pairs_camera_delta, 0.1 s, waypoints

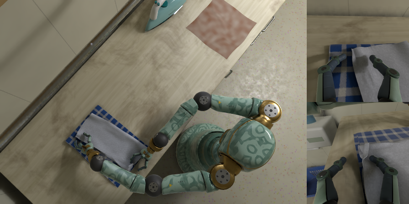R -81 290 1052, -67 72 20, -70 -70 15, 39, tips 0 -25 96, 0 25 97. L -339 168 1070, -62 -53 58, 72 -67 15, 39, tips 0 25 96, 0 -25 97. Camera 1110, 0 -22 -98

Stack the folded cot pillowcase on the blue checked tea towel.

R: position x=+20 y=+8 z=-15 rotation rx=-0.1 ry=+0.0 rz=+0.0 grip=+1 thumb thumb_x=+0 thumb_y=+0 thumb_z=+0 index index_x=+0 index_y=+0 index_z=+0 | L: position x=-7 y=+27 z=-18 rotation rx=-1.6 ry=+1.3 rz=-0.4 grip=+1 thumb thumb_x=+0 thumb_y=+1 thumb_z=+0 index index_x=+0 index_y=+0 index_z=+0
